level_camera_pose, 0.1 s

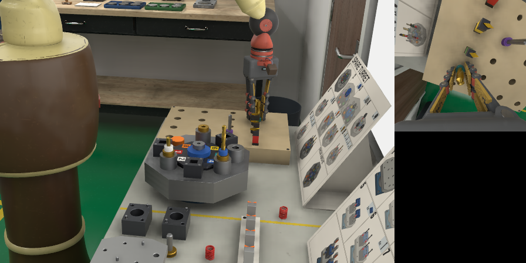R 192 550 1370, 0 100 0, -95 0 -30, 25. Base. Camera 572, 1 41 91, 100 -2 0
R548637592500600500405500470025 B500500500

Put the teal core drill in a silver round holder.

R548636593500600500405500470015
